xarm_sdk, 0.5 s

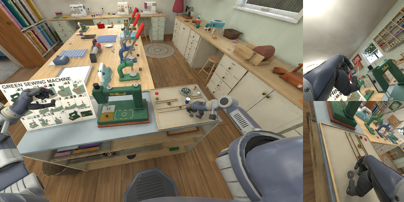R 426 -375 21, 0 0 -100, 76 65 0, 21, tips 17 21 106, 17 72 108, 6 43 75, -10 40 66, -21 39 60. L 515 363 273, 46 -79 -41, -23 34 -91, 12, tips 17 -28 106, 17 -66 108, 6 -43 74, -10 -40 66, -21 -39 59. Base. Head -11 50. Camera 109 -15 625, 63 -13 -76, -20 -98 0
right.set_servo_cartesian([426.4, -374.5, 21.1, 179.8, -0.1, 130.2])
right.set_gripper_position(190)
right.move_thumb(16.9, 21.2, 106.4)
right.move_index(16.6, 72.1, 107.9)
right.move_middle(6.0, 43.2, 74.6)
right.move_ring(-9.7, 40.3, 65.5)
right.move_little(-21.4, 38.8, 59.7)
left.set_servo_cartesian([515.0, 363.0, 273.0, -114.2, -1.2, -149.1])
left.set_gripper_position(105)
left.move_thumb(17.4, -27.8, 106.1)
left.move_index(17.5, -65.9, 107.8)
left.move_middle(6.4, -43.4, 73.8)
left.move_ring(-9.8, -40.4, 66.2)
left.move_little(-21.4, -39.3, 59.2)
base.move(0.0, 0.0, 0.0)
head.move(-11.4, 49.8)

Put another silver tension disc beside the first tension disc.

right.set_servo_cartesian([429.3, -372.4, 10.1, 179.8, -0.1, 130.2])
right.set_gripper_position(194)
right.move_thumb(16.6, 20.6, 106.8)
right.move_index(16.7, 72.1, 107.9)
right.move_middle(6.0, 43.1, 74.6)
right.move_ring(-9.7, 40.2, 64.9)
right.move_little(-21.4, 38.6, 58.9)
left.set_servo_cartesian([514.9, 363.1, 273.0, -114.1, -1.2, -149.1])
left.move_thumb(17.0, -27.7, 106.0)
left.move_index(17.5, -65.8, 107.8)
left.move_middle(6.3, -43.9, 73.1)
left.move_ring(-9.8, -40.4, 66.3)
left.move_little(-21.2, -39.3, 58.6)
base.move(-0.2, -0.2, 0.0)
